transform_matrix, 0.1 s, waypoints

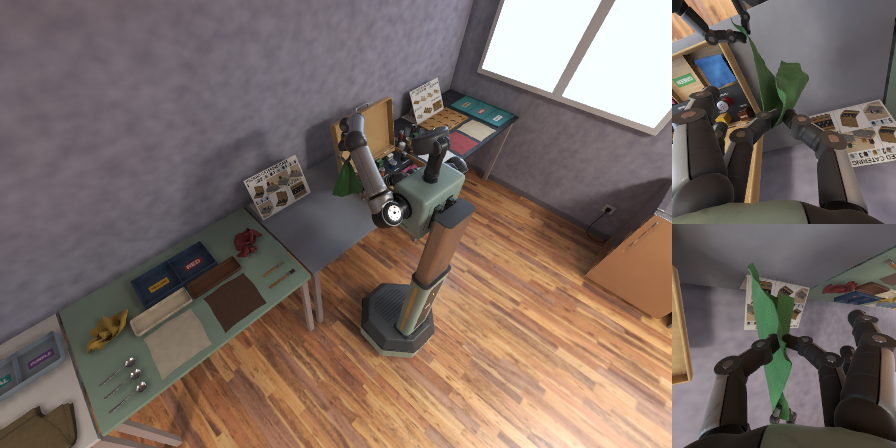R 494 -50 303, 71 51 -49, -58 81 0, 0, tips 0 -12 143, 23 77 145, 0 4 144, -23 77 145. L 609 4 472, -1 0 -100, 33 94 0, 0, tips 0 7 144, 23 -77 145, 0 -6 149, -23 -78 145. Base. Camera -487 985 1618, 50 -41 -76, -64 -77 -1
right matrix: -0.393 -0.582 0.712 0.494 -0.286 0.813 0.507 -0.050 -0.874 -0.004 -0.486 0.303; gripper: 0.000; thumb: 0.000 -0.012 0.143; index: 0.023 0.077 0.145; middle: 0.000 0.004 0.144; ring: -0.023 0.077 0.145
left matrix: -0.943 0.333 -0.006 0.609 0.333 0.943 0.002 0.004 0.006 0.000 -1.000 0.472; gripper: 0.000; thumb: 0.000 0.007 0.144; index: 0.023 -0.077 0.145; middle: 0.000 -0.006 0.149; ring: -0.023 -0.078 0.145
base: 0.000 0.000 0.000

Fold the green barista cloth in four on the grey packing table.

right matrix: -0.451 -0.614 0.648 0.474 -0.358 0.789 0.498 -0.049 -0.818 -0.008 -0.576 0.306; thumb: 0.000 0.005 0.134; index: 0.023 0.077 0.146; middle: 0.000 -0.019 0.130; ring: -0.023 0.078 0.145
left matrix: -0.796 0.606 -0.007 0.613 0.606 0.796 0.005 0.007 0.008 -0.001 -1.000 0.459; thumb: 0.000 -0.014 0.133; index: 0.023 -0.078 0.145; middle: 0.000 0.030 0.125
base: 0.000 0.001 0.000
